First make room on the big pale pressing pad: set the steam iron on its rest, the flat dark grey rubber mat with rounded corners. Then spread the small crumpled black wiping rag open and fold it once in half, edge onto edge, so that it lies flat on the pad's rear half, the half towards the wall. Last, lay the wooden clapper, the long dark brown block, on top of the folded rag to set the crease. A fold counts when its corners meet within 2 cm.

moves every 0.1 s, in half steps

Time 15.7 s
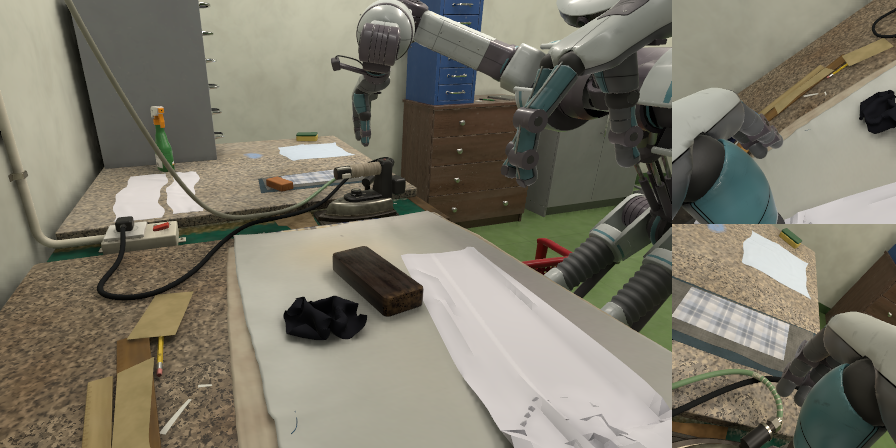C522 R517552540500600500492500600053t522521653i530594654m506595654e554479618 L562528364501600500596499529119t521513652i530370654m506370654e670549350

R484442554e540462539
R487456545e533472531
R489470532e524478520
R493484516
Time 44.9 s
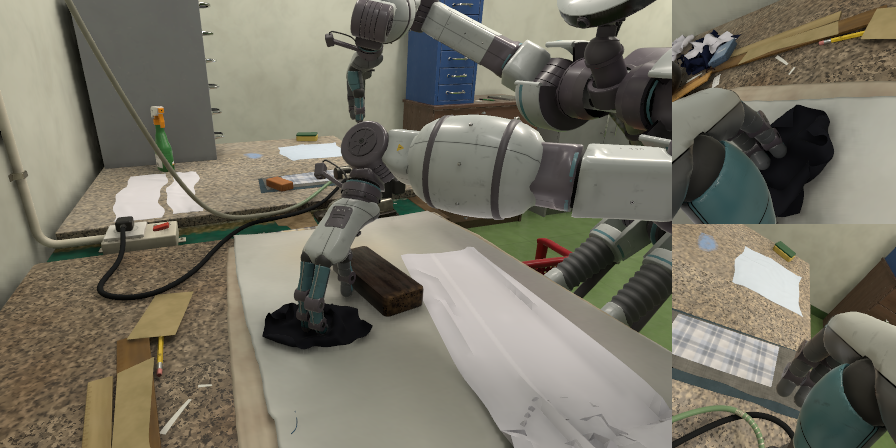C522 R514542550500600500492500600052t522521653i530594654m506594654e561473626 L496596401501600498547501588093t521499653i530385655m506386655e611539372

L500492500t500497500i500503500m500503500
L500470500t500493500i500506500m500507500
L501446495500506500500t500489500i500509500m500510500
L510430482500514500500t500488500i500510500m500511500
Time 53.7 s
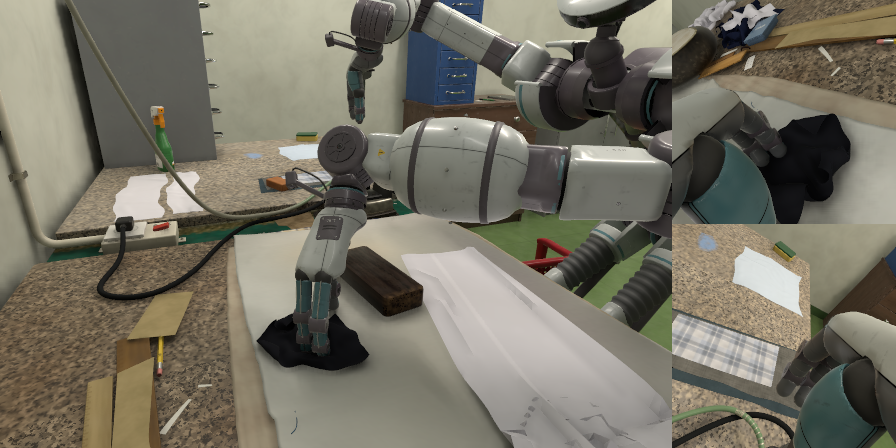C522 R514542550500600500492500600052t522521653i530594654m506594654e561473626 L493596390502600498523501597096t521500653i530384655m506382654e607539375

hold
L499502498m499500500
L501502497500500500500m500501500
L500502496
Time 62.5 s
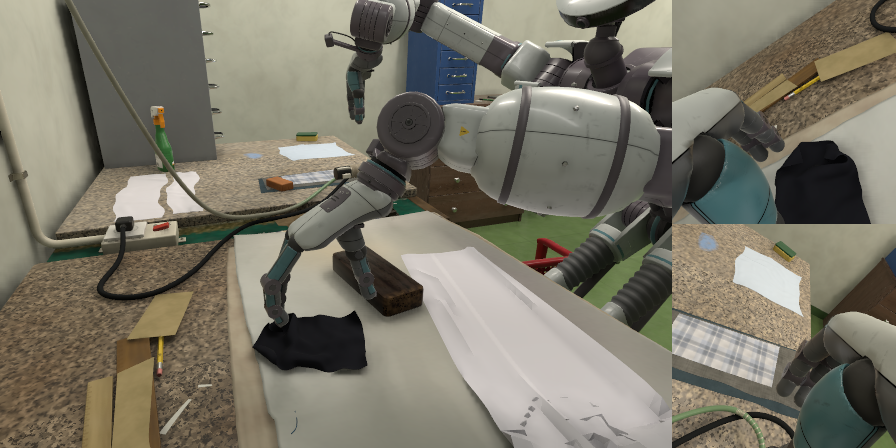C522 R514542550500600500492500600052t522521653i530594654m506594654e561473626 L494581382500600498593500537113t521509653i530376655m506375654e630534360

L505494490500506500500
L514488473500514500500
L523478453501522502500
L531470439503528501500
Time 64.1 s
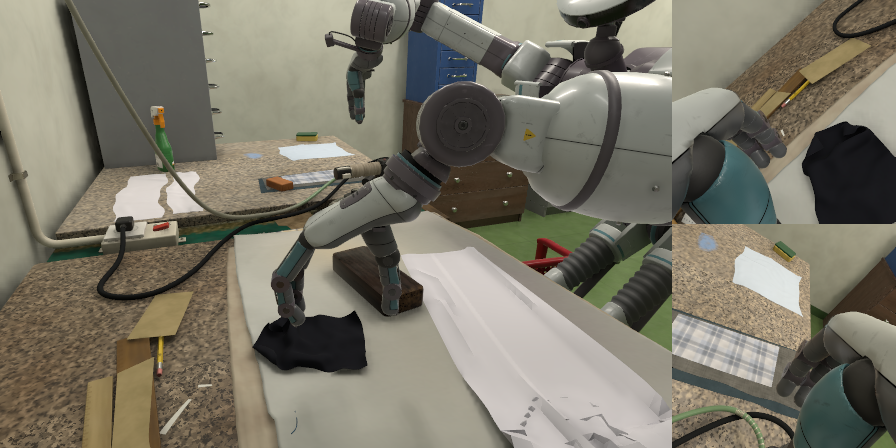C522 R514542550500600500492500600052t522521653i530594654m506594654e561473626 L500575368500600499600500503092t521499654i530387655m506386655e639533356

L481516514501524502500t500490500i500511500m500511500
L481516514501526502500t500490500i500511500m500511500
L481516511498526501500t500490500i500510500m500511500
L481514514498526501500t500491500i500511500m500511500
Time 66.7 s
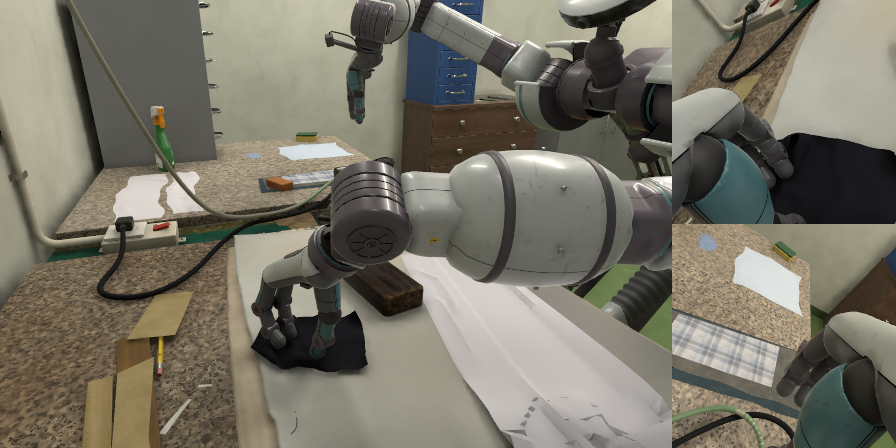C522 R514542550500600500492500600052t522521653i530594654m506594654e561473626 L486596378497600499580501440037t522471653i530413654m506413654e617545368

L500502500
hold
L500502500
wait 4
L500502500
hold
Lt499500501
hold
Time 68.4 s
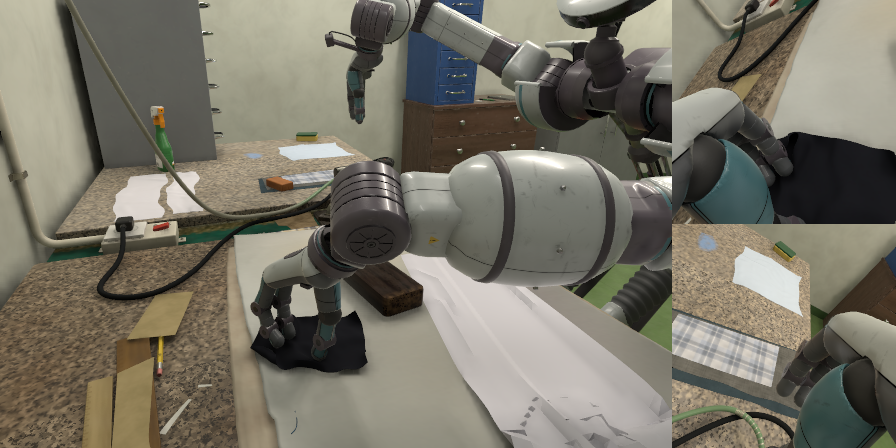C522 R514542550500600500492500600052t522521653i530594654m506594654e561473626 L486596378498600499580501440047t521475653i530408654m506408654e617545368

Lt500518499i500489500m500489500
Lt500519499i500489500m500489500
Lt500519499i500489500m500490500
Lt500518498i500489500m500489500
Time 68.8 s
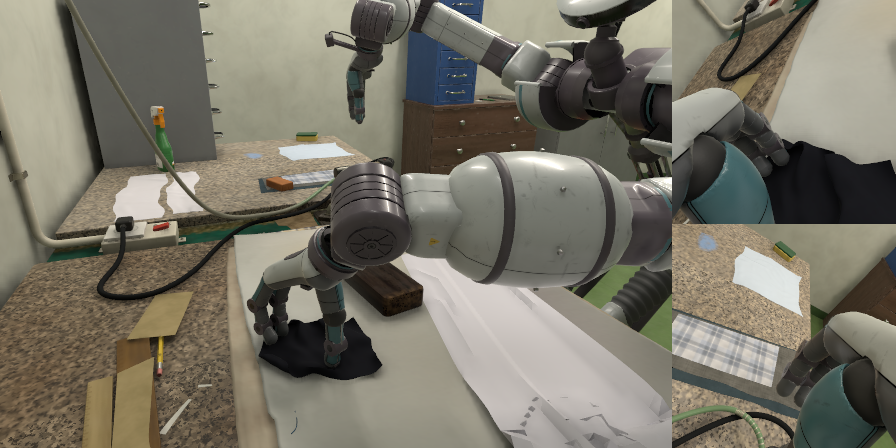C522 R514542550500600500492500600052t522521653i530594654m506594654e561473626 L486596378498600499580501440083t521498652i530394654m506395654e617545368

Lt500514499i500489500m500489500
L500500500t500504501i500490500m500489500
Li500490500m500489500
L500502500t500500502i500490500m500490500
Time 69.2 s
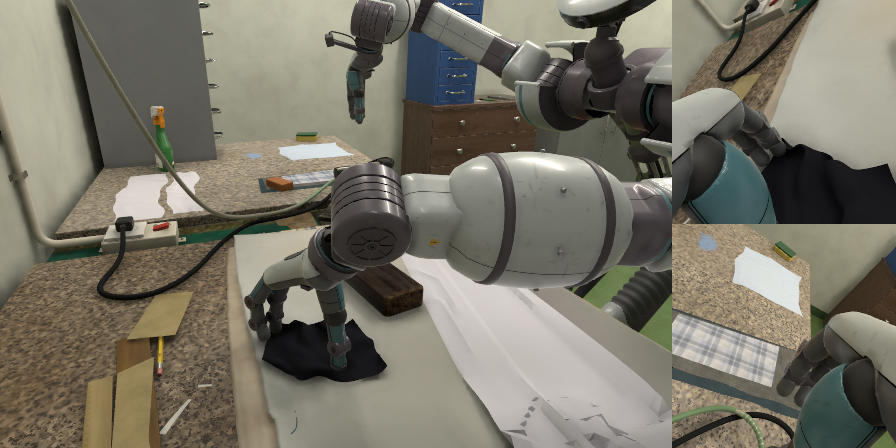C522 R514542550500600500492500600052t522521653i530594654m506594654e561473626 L486596378497600499580501440105t521506653i530380655m506380655e617545368

Lt500502501
hold
L501504497
Lt501502499
hold
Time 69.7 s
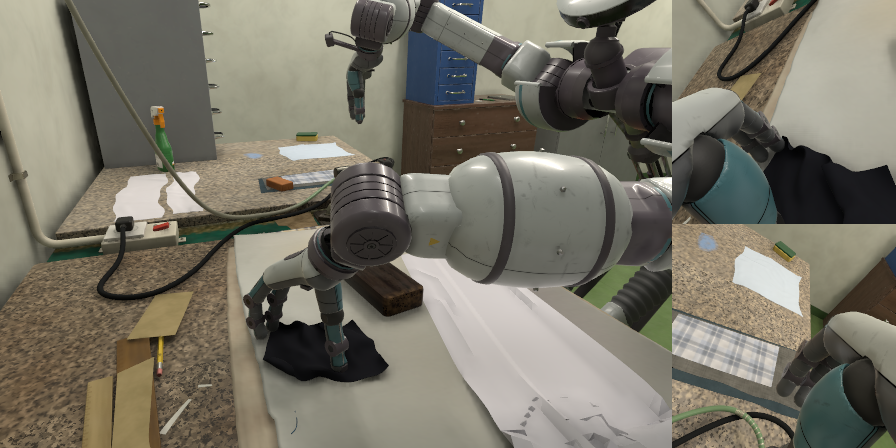C522 R514542550500600500492500600052t522521653i530594654m506594654e561473626 L486596378498600499580501440111t521507654i530375654m506376655e617545368

L502502499
L502502499
Lt500502500
L502502499
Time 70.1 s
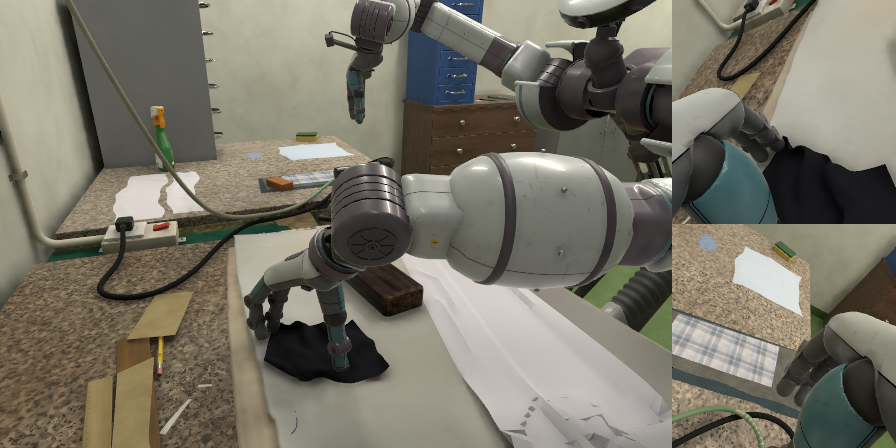C522 R514542550500600500492500600052t522521653i530594654m506594654e561473626 L486596378498600499580501439113t521509653i530375654m506376655e617545368

hold
L502502496
hold
hold
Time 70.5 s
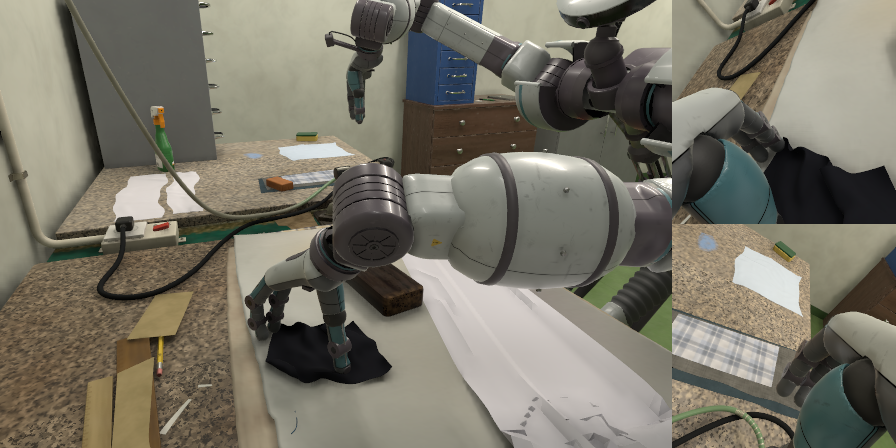C522 R514542550500600500492500600052t522521653i530594654m506594654e561473626 L487596377498600499580501440113t521509653i530375654m506376655e618545368

L502502499t501500500
hold
L502502499
L502502499
L502502499501500502500
L502502499t500501500
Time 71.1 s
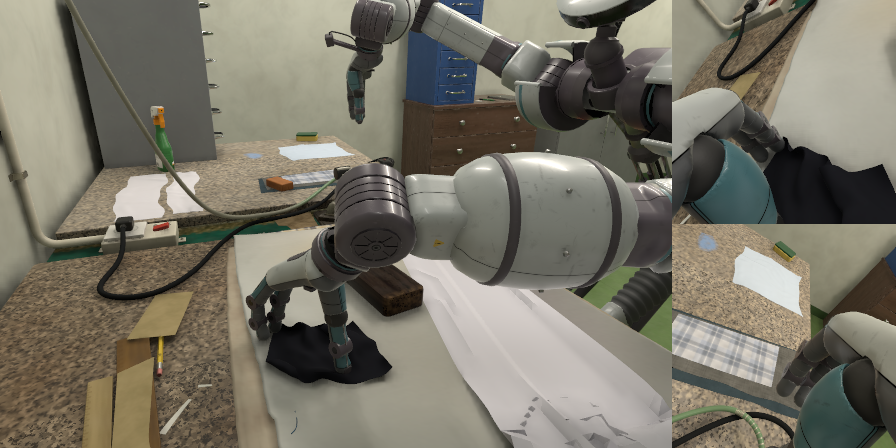C522 R514542550500600500492500600052t522521653i530594654m506594654e561473626 L487596377497600499580501439112t521508653i530375654m506376655e618545368

hold
L501502497
L502502496
Lt500501499
hold
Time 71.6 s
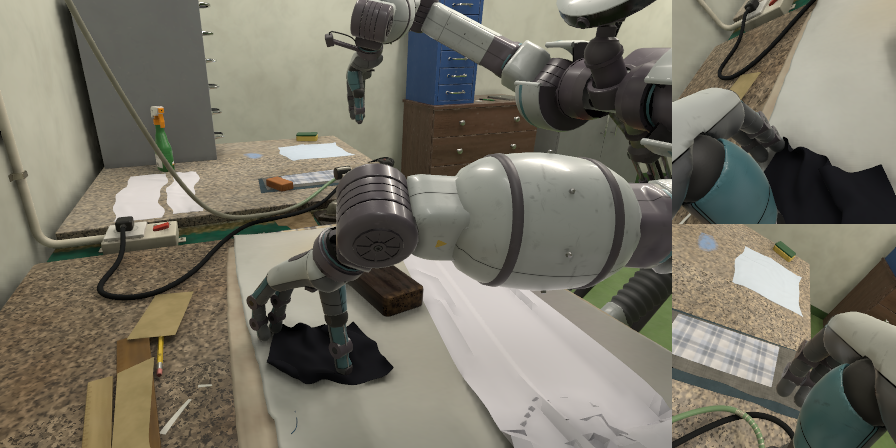C522 R514542550500600500492500600052t522521653i530594654m506594654e561473626 L487596377497600499580501439112t521508654i530375654m506376655e619545368

L502502499
L502502499
hold
L502502499
Lt501501500
L501502497
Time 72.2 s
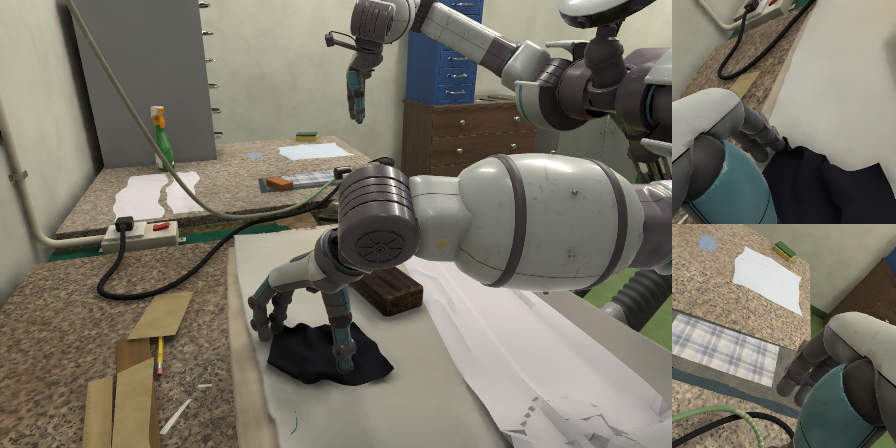C522 R514542550500600500492500600052t522521653i530594654m506594654e561473626 L488596377497600499580502439112t521508653i530375654m506376655e619546367

L501502497
hold
L502502499
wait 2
Li500501500
Lt500504499i500497500m500497500
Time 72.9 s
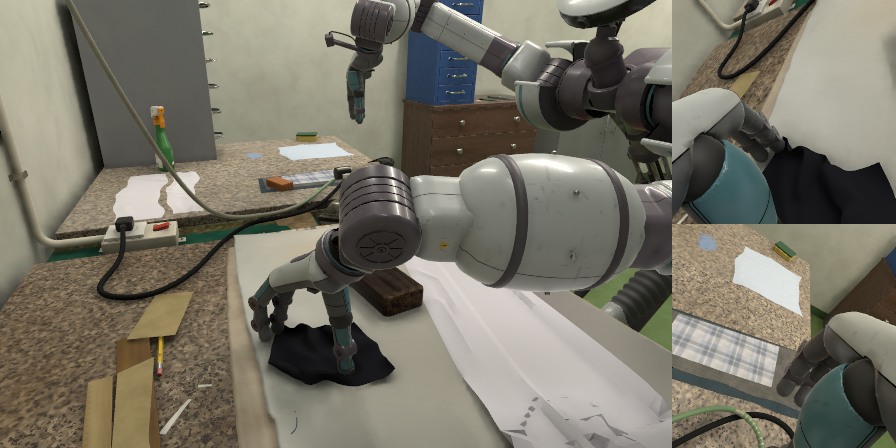C522 R514542550500600500492500600052t522521653i530594654m506594654e561473626 L488596376497600499580501439112t522508653i530376655m506376655e619546367

L499502503500504500500t500505499
L499502505500506500500
L499502505500506500500m500499500
L499502503500504500500
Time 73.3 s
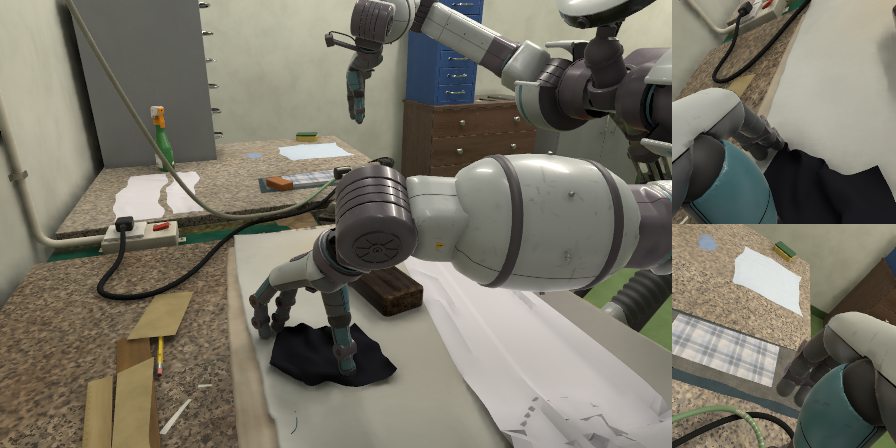C522 R514542550500600500492500600052t522521653i530594654m506594654e561473626 L488596377497600499577501436119t521513652i530373655m506373655e618546368

L499502503500504500500t500500499
L499502503500504500500m500499500
hold
Lt500499501
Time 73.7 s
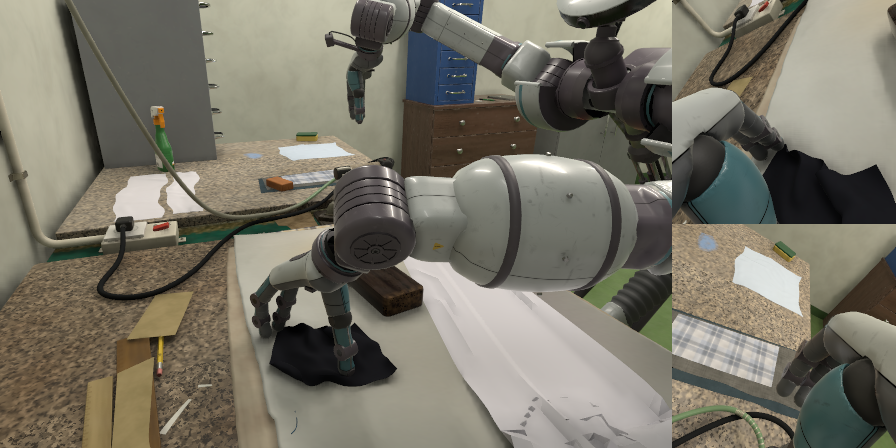C522 R514542550500600500492500600052t522521653i530594654m506594654e561473626 L488597377497600499576501435119t521513651i530373655m506373655e618546368

hold
hold
L500476500t500499501
L502452499500498500500
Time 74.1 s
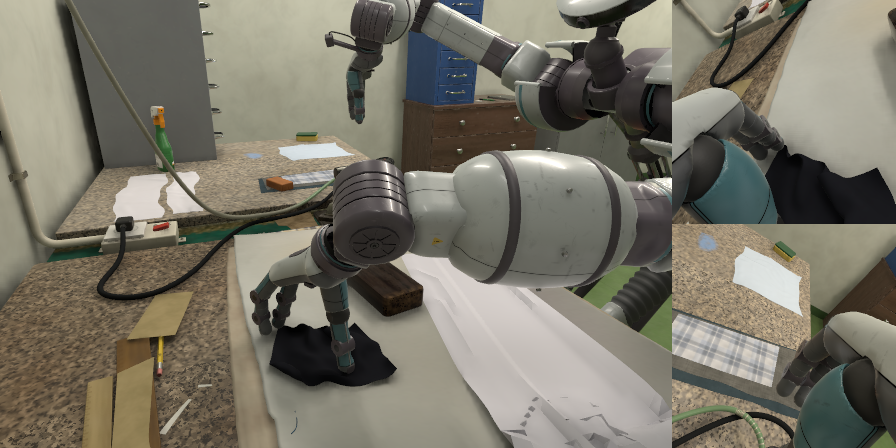C522 R514542550500600500492500600052t522521653i530594654m506594654e561473626 L488594378498600499576501435119t521512652i530373655m506372655e618545368

L509434495500490500500
L517434490502478499500
L525452483502470499500
L528474481502464499500e551480469
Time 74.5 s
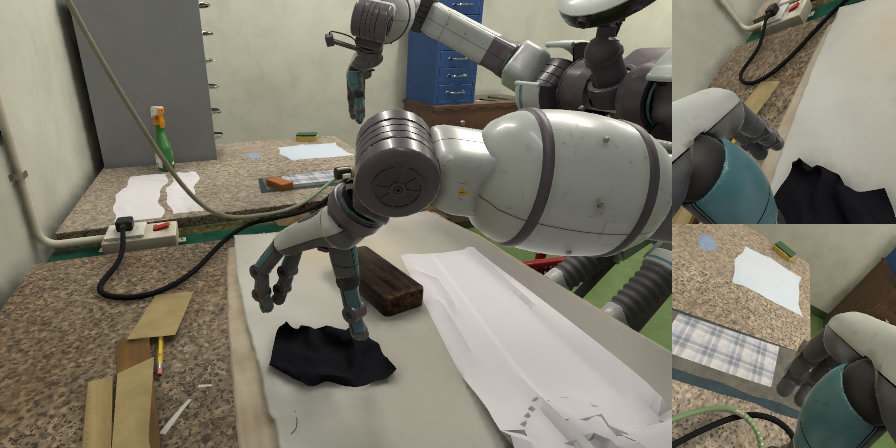C522 R514542551500600500492500600052t522521653i530594654m506594654e561473626 L491583376498600499584501446118t521511653i530373655m506372655e623540364

L530488480502462499500e554482470
L530488480501462502500e555484471
L530486480501462502500
L530484480502462499500
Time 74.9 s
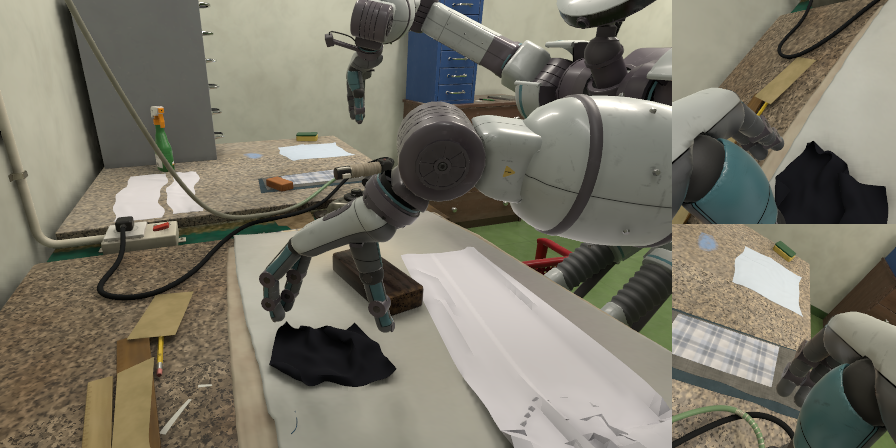C522 R514542550500600500492500600052t522521653i530594654m506594654e561473626 L497580371498600499596501472118t521511653i530373655m506372655e634537358

L530486480502462499500
L528488481502462499500
L530488480502462499500
L529486482500464500500
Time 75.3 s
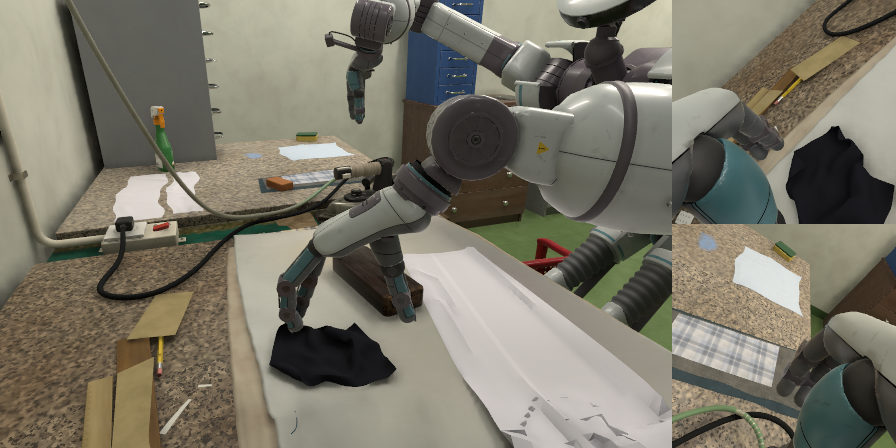C522 R514542550500600500492500600052t522521653i530594654m506594654e561473626 L503577367500600500600500500118t521511653i530373655m506372655e642535355

L530486480500464500500e530480489
L526486482502466499500e521482492
L521488485501472497500
L515494491499480498500
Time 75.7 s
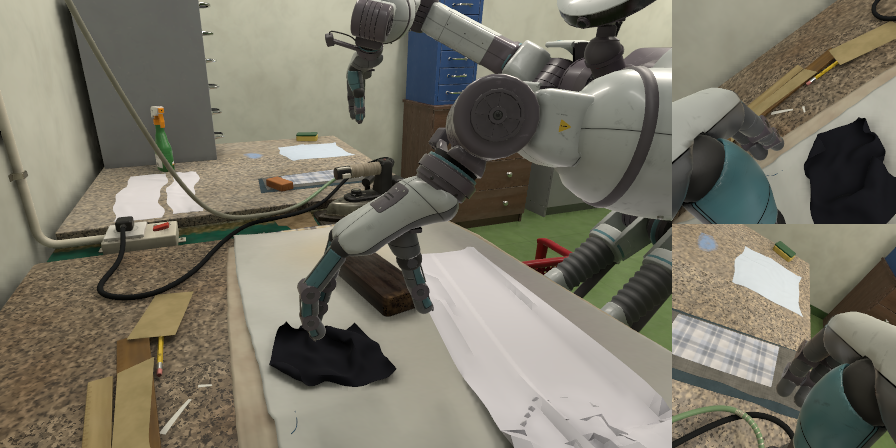C522 R514542550500600500492500600052t522521653i530594654m506594654e561473626 L509574363500600500597500526118t521511653i530373655m506372655e648532353

L508498493
L503500498500496500500
L500500500
hold
L498500501t500497501i500501500m500501500
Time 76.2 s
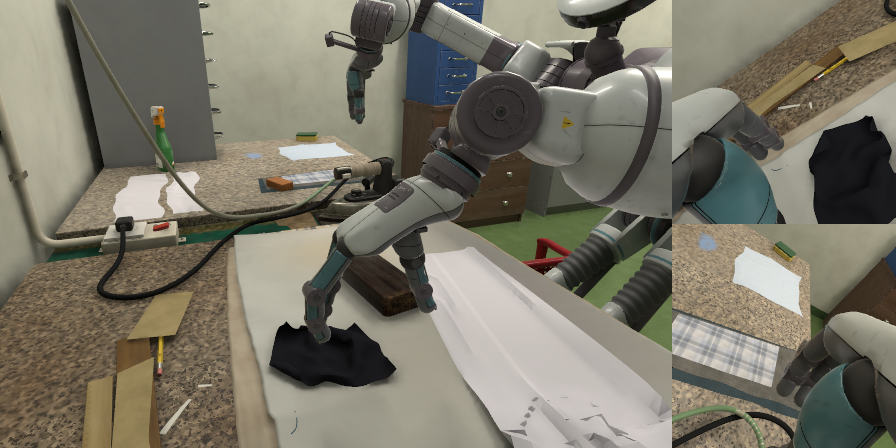C522 R514542550500600500492500600052t522521653i530594654m506594654e561473626 L510574362500600500596500529118t521511653i530373655m506372655e649532353

L492504507499502498500t500494501i500504500m500505500
L484510517t500491501i500506500m500508500
L476518526497504499500t500490500i500506499m500510500
L470522532t500491499m500511500
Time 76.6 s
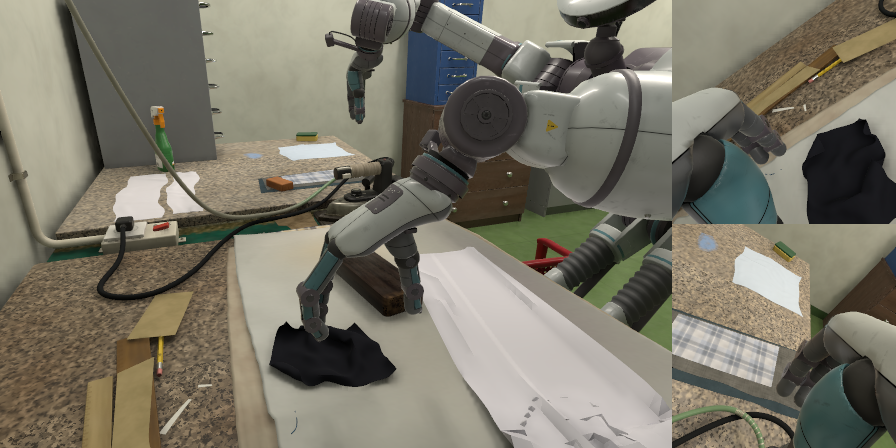C522 R514542550500600500492500600052t522521653i530594654m506594654e561473626 L507576365501600499596500528100t522502654i530382656m506380655e645533354

L464524541498506501500t500491499i500505499m500511500
L460526543497506499500t500491500i500507500m500511500
L460530545497506499500t500490500i500509500m500511500e457506517
L459530544497504499500t500489500i500510500m500511500e455502518
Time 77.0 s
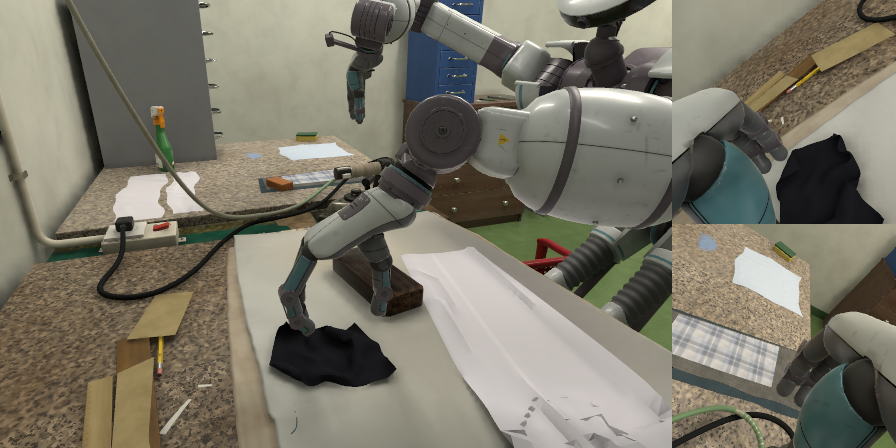C522 R514542550500600500492500600052t522521653i530594654m506594654e561473626 L499581374501600498597499524077t522490653i530391655m506394655e637535357

L463526539498504501500t500491500i500510500m500505500
L468524536498504501500t500497500i500509500m500505500
L478522525498504501500t500498500i500504500
L485522518t500501500m500501500
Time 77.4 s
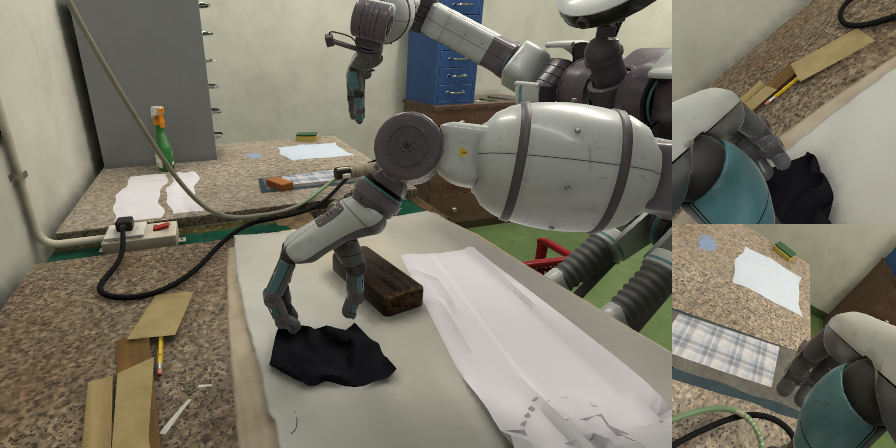C522 R514542550500600500492500600052t522521653i530594654m506594654e561473626 L492587381501600496598500521061t522483653i530402655m506402655e630536360

L492524507t500492499i500505499m500503499
L496524505t500499500i500501500m500501500
L498524504
L499524503m500499500
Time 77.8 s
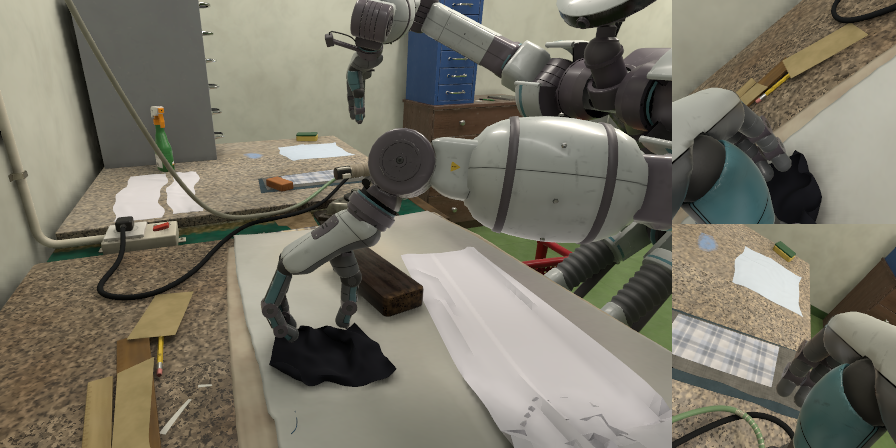C522 R514542550500600500492500600052t522521653i530594654m506594654e561473626 L491592383501600496598500521056t522480653i530403655m506403654e628539361

L500524500
L499520498
L500512500
hold
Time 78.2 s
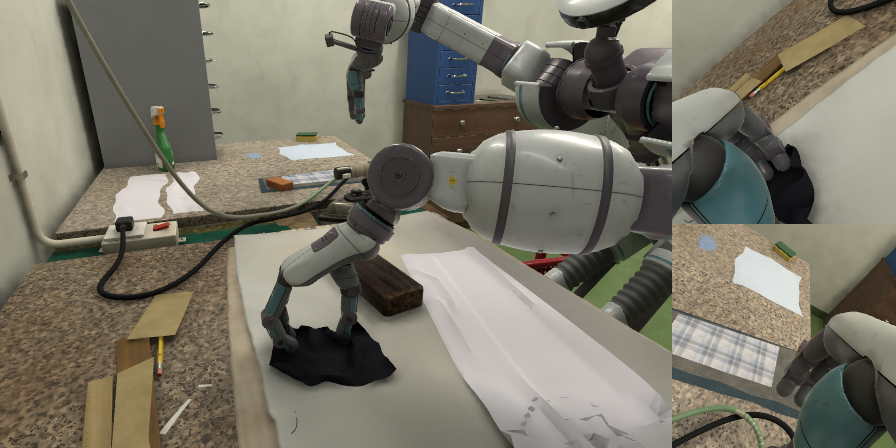C522 R514542550500600500492500600052t522521653i530594654m506594654e561473626 L491596383501600496598500521058t521481653i530403655m506403654e628541361

hold
hold
hold
L499502498
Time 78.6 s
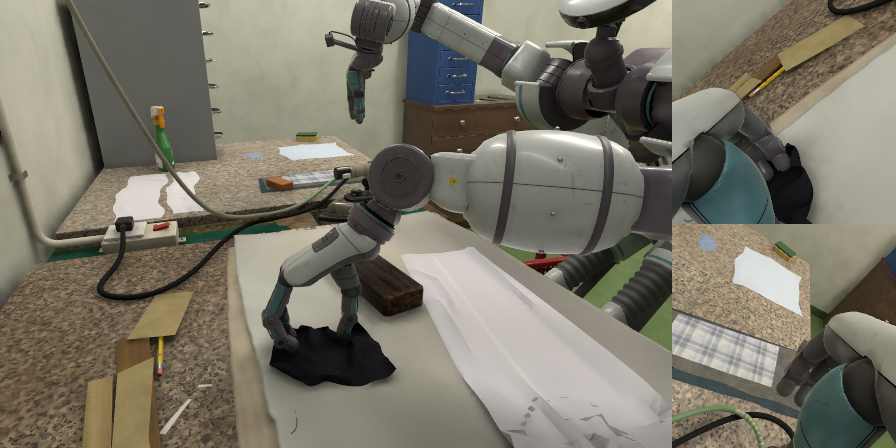C522 R514542550500600500492500600052t522521653i530594654m506594654e561473626 L491596383501600496598500521058t521481653i530403655m506403654e629541361

hold
L500502500
hold
hold
L500504500t500503500i500497499m500497500
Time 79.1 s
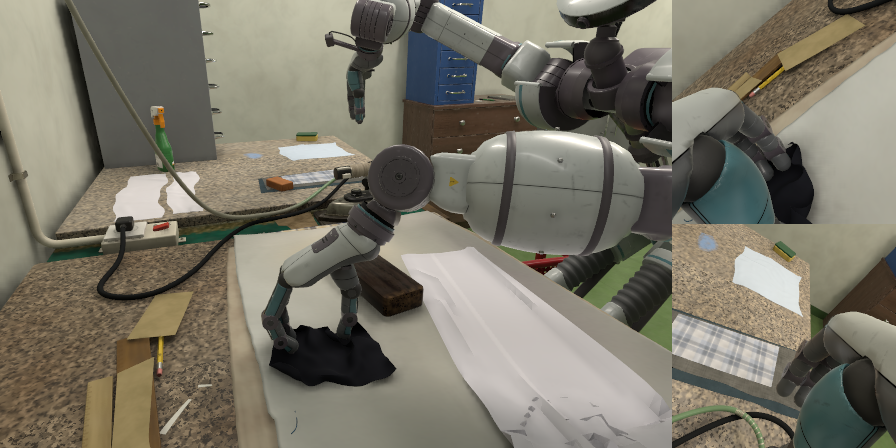C522 R514542550500600500492500600052t522521653i530594654m506594654e561473626 L491596383501600496598500521058t522481653i530403655m506403654e628541361

L503504501t500508500i501493499m500494500
L505502501t500513499i500489499m500491500
L507502500t500517499i500489500m500489500
L505502501t500519499i500490501m500489501
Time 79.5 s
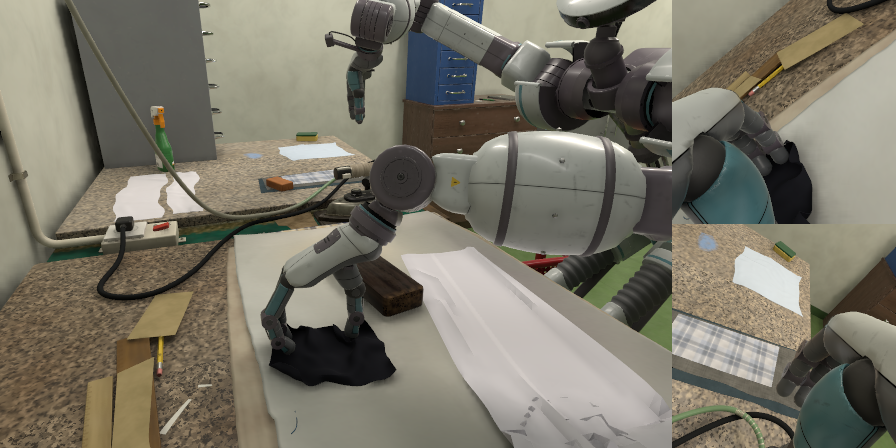C522 R514542550500600500492500600052t522521653i530594654m506594654e561473626 L492596383501600496598500521080t521493653i530392654m506393654e629541361

L505500501t500516499i500490500m500489500
L505502501t500507500i500491500m500489500
Lt500499501i500495500m500490500
L503502501m500495500
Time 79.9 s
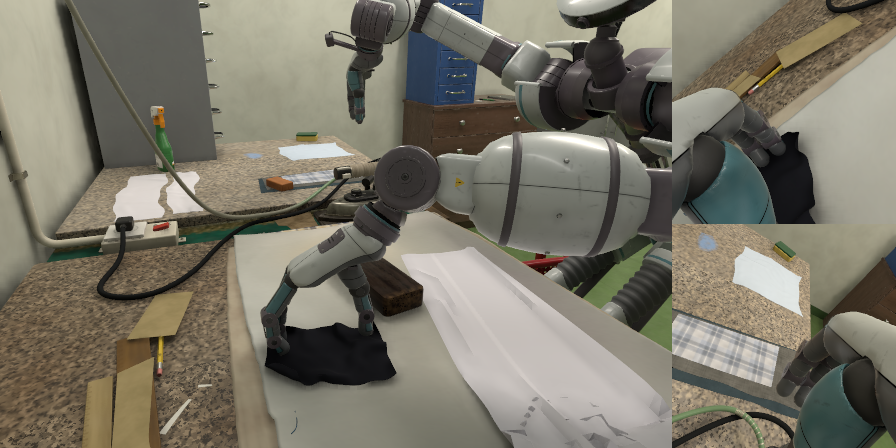C522 R514542550500600500492500600052t522521653i530594654m506594654e561473626 L493596383500600496598500521105t521507652i530381654m506382654e630541360

L505502501
L505502501i500501500
L504502500t500499500m500501500
L504502500t500498500i500501500
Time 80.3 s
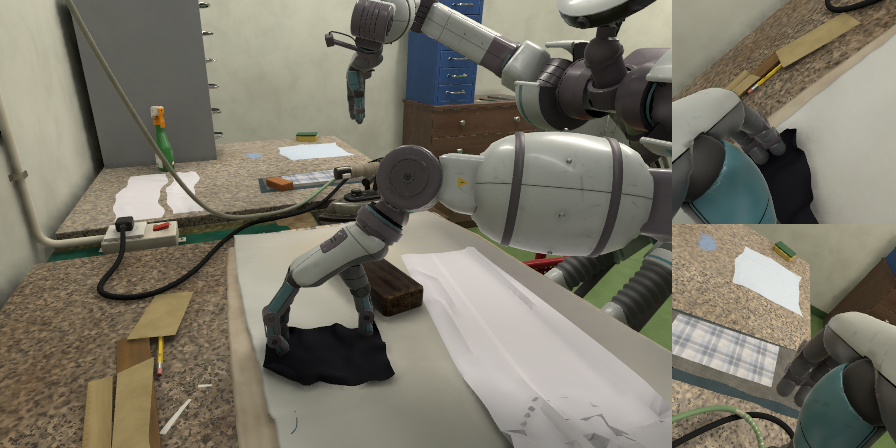C522 R514542550500600500492500600052t522521653i530594654m506594654e561473626 L494596383501600496598500521103t521503653i530381655m506378654e631541360

L507502500t500494501i500503501m500503500
L507502500t500494501i500504501
L505502501498500501500t500497500i500503500
L504504500t500500499i500500499
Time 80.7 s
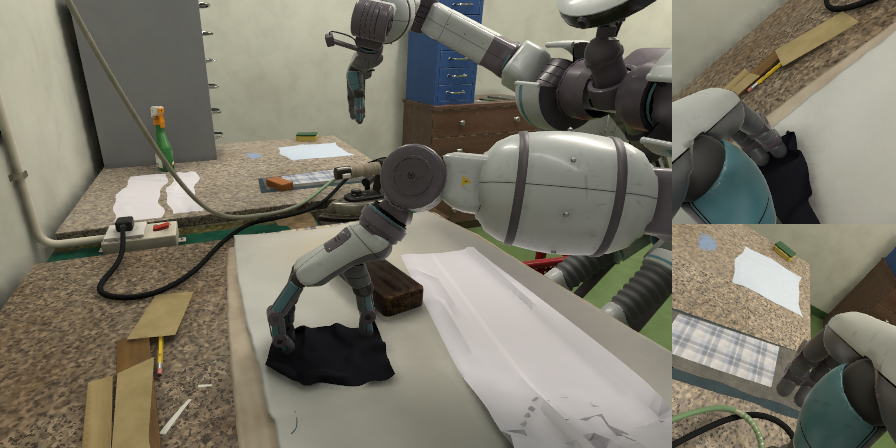C522 R514542550500600500492500600052t522521653i530594654m506594654e561473626 L495596384501600496598500521095t521498654i530384655m506381654e632541360

L504504500
Lt500501500i500500499m500502500
L503502501t499500500i500502500m500503500
hold
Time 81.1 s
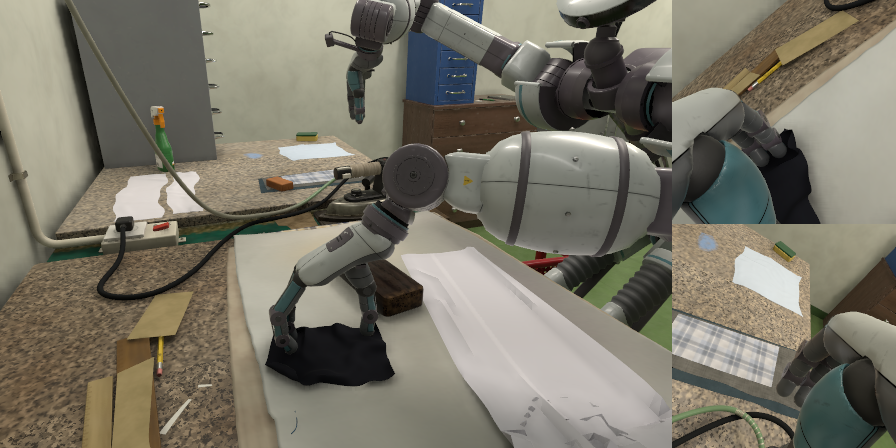C522 R514542550500600500492500600052t522521653i530594654m506594654e561473626 L496596384501600496598500521093t522497653i530385654m506382654e633541359

hold
Lm500501500
L498502501500502500500t500501500
L496502500500504500500t500506500i500495501m500496500
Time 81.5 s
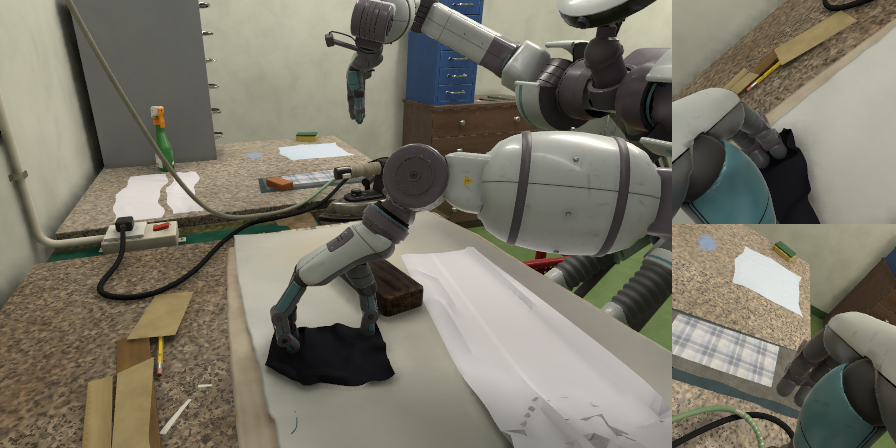C522 R514542550500600500492500600052t522521653i530594654m506594654e561473626 L496596384501600496598500520092t521497653i530386655m506384654e633541359

L494502501501504502500t500510500i500489500m500490500
L494502501499504503500t500512499i500488499m500489500
L497502502498506501500t500511499i500492499m500491500
L495502503500506500500t500509498
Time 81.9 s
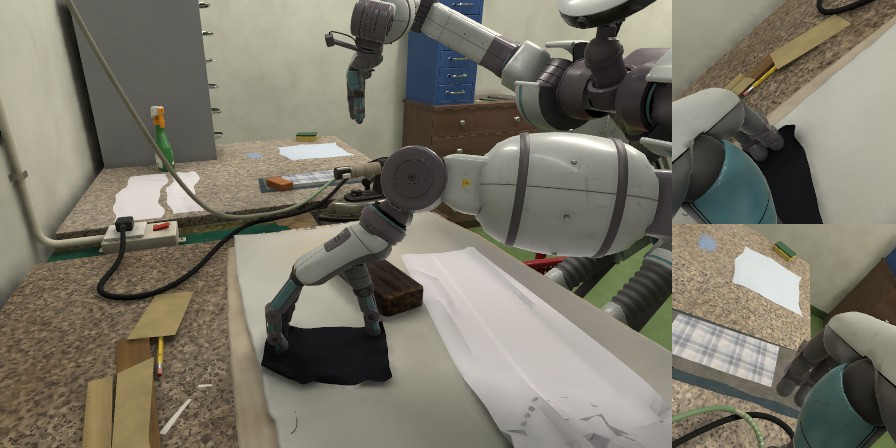C522 R514542550500600500492500600052t522521653i530594654m506594654e561473626 L495596384500600495599501516118t521511653i530372654m506372654e632541360

L494500501t501507498m500499500
L494500501500504500500t501503499
L496500500500506500500t500499501
L496500500500506500500t500497501
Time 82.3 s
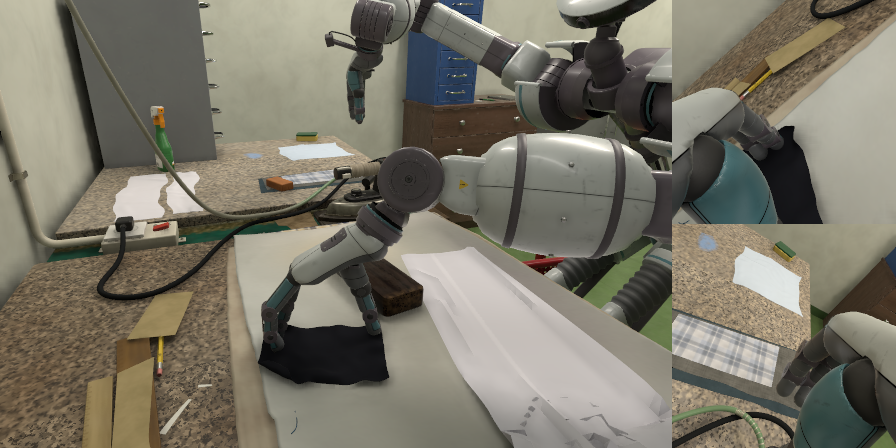C522 R514542550500600500492500600052t522521653i530594654m506594654e561473626 L494596384500600495599501513119t521514652i530372654m506372654e631542360

L495500503501504502500
L495500503500504500500i500501500m500501500
L497500502500504500500t500495501i500505501m500504500
L494500501500504500500t500499501i500499500m501500500
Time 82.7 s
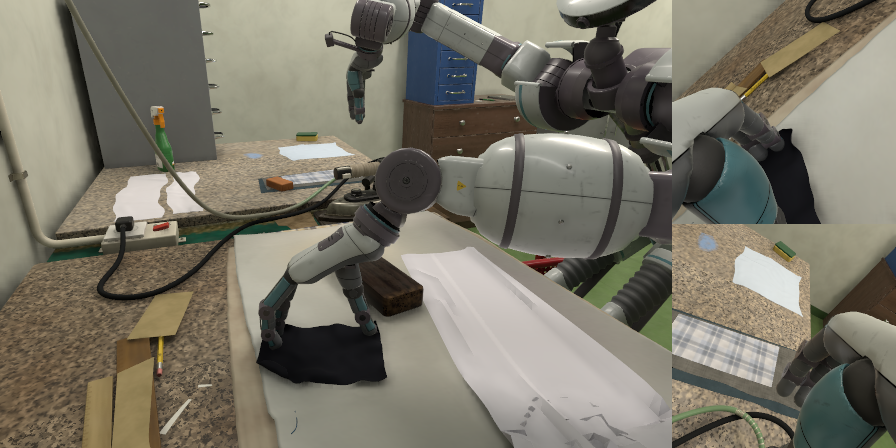C522 R514542550500600500492500600052t522521653i530594654m506594654e561473626 L493596385500600496600501510116t521510652i530375655m506374654e631542360

L496500500500504500500m500499500
hold
Lt500501500
hold
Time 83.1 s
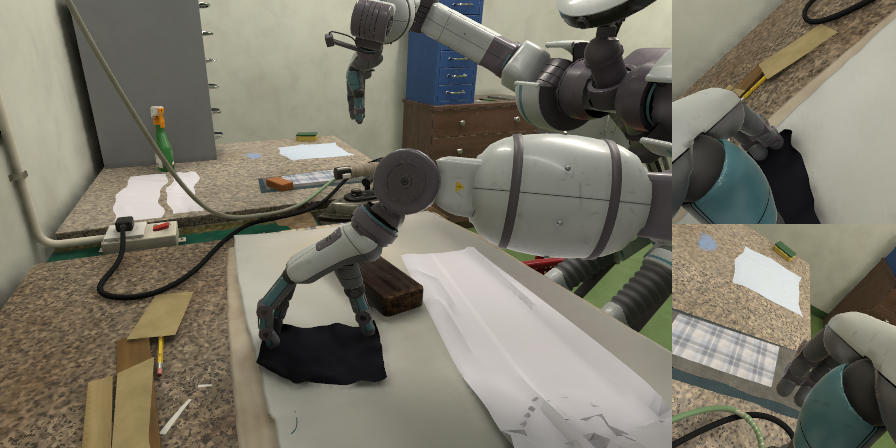C522 R514542550500600500492500600052t522521653i530594654m506594654e561473626 L493596385500600496600501508119t521512652i530372654m506372654e630542361

Li500501500
L500502500
L500504500
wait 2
Lt500499500
L498504501500502500500t500502499i500498499m500498500
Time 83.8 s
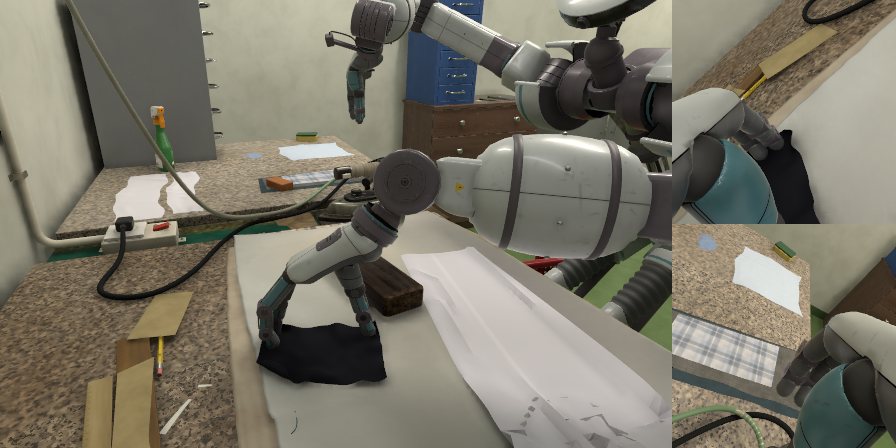C522 R514542550500600500492500600052t522521653i530594654m506594654e561473626 L493596385500600496600501508119t521512652i530373654m506372654e630542361

L497504502500506500500m500497500
L496502505501508502500i500498500
L496502505500506500500t500501500
L498502504500506500500m501499500
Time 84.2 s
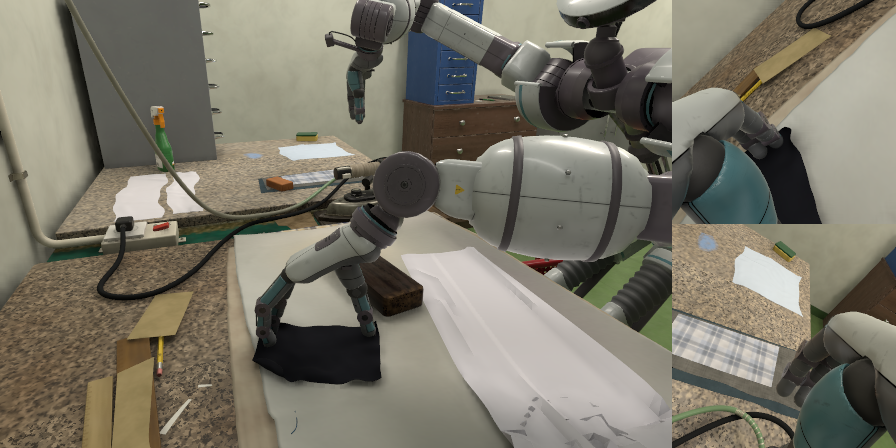C522 R514542550500600500492500600052t522521653i530594654m506594654e561473626 L492597386499600496600501504119t521515651i530370653m505370654e630542361

L496502505500506500500
L498502504500508500500t500499500
L496502505500508500500
Lt500498500
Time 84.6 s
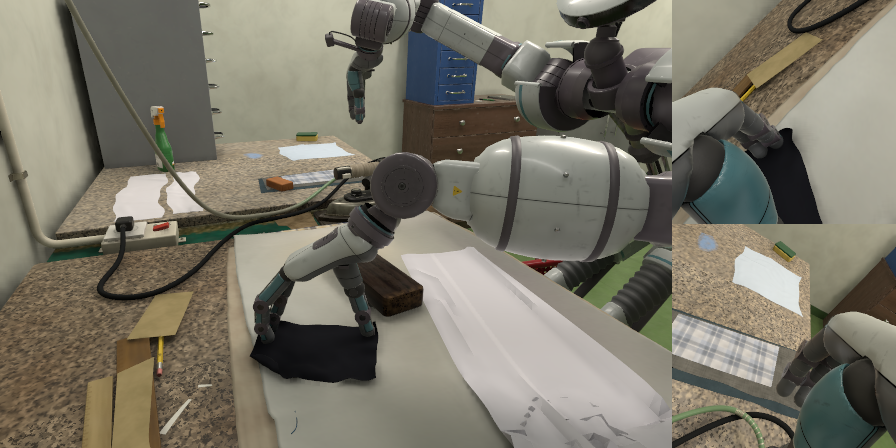C522 R514542550500600500492500600052t522521653i530594654m506594654e561473626 L491597387499600495600501499119t521515651i530371654m506369654e629542361

Lm500501500
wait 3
Lt501498500
Lt501497500
Lt501496501
Lt501494502
hold
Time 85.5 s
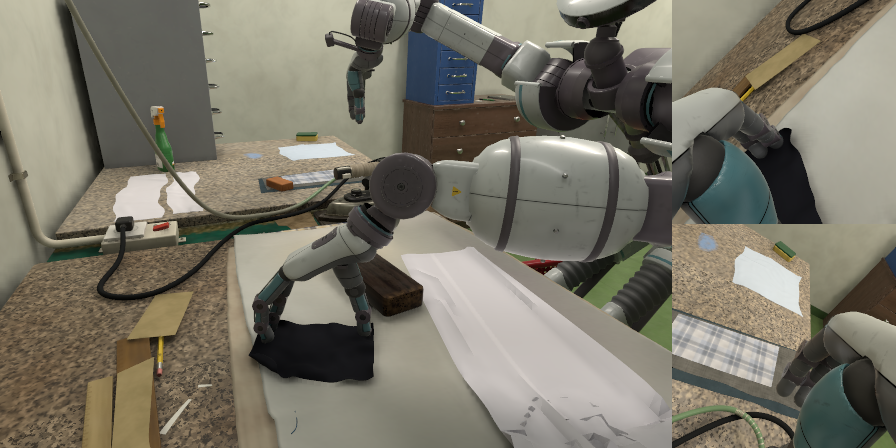C522 R514542550500600500492500600052t522521653i530594654m506594654e561473626 L491597387499600496600501498119t522511652i530371654m506370654e629542361

Lm500501501
Lt500497500m500501500
Lt500498500
hold
hold
hold
Lm499500500
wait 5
Lm500499501
hold
Lm501499500
hold
hold
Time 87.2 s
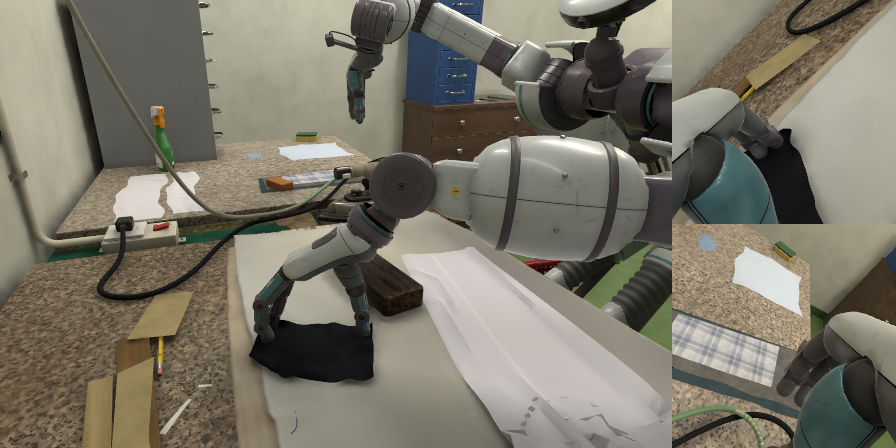C522 R514542550500600500492500600052t522521653i530594654m506594654e561473626 L491597387499600496600501499119t522509652i530371654m506370654e629542361

hold
hold
Lm500501500
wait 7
L498484501
L497472502
L492480510497502502500t500501501
